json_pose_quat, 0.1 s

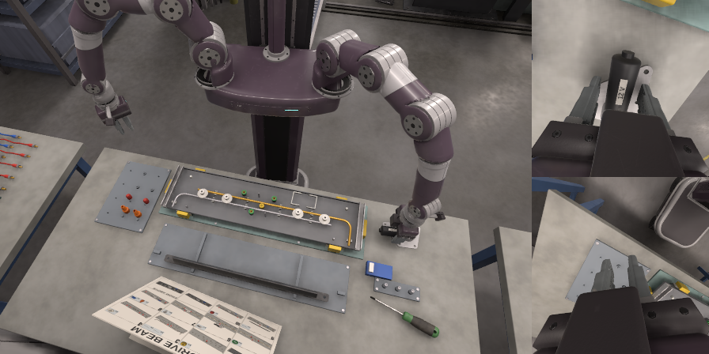R 169 -526 163, -1 1 -100, -59 81 1, 24. L 401 460 15, -1 0 -100, -100 3 1, 55. Base. Camera 805 87 1015, -49 -8 -87, -12 99 -2
{"right": {"position": [0.169, -0.526, 0.163], "rotation": [0.002, 0.309, -0.951, -0.003], "gripper": 0.024}, "left": {"position": [0.401, 0.460, 0.015], "rotation": [0.006, 0.698, -0.716, -0.003], "gripper": 0.055}, "base": [0.000, 0.000, 0.000]}

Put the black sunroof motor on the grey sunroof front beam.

{"left": {"rotation": [0.002, 0.698, -0.716, -0.004], "gripper": 0.015}}
